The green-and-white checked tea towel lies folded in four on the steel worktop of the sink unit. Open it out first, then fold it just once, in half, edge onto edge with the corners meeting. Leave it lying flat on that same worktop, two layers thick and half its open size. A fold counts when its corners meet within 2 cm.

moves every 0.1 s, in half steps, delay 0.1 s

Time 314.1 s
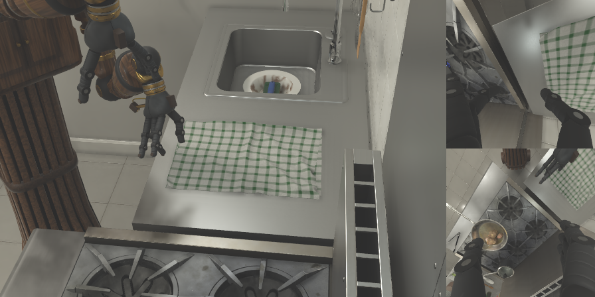C539 R441655496500600500581500559126t500425645i523574647m500574647r477574647e371626537 L454749562522589460551524582069t500544645i523400631m500457647r477398629e403751639

hold
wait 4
L500502500
hold
hold
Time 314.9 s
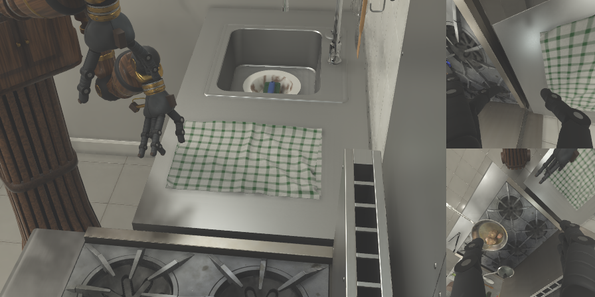C539 R441655496500600500581500559126t500425645i523574647m500574647r477574647e371626537 L454749562523589460551524582069t500544645i523400631m500457647r477398629e402751639

L499498502
hold
hold
hold
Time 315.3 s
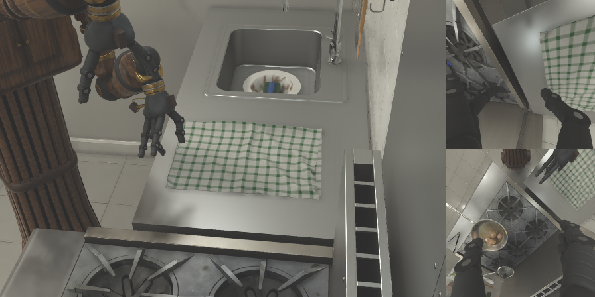C539 R441655496500600500581500559126t500425645i523574647m500574647r477574647e371626537 L454749562523589460551524582069t500544645i523400631m500457647r477398629e402751639

hold
hold
hold
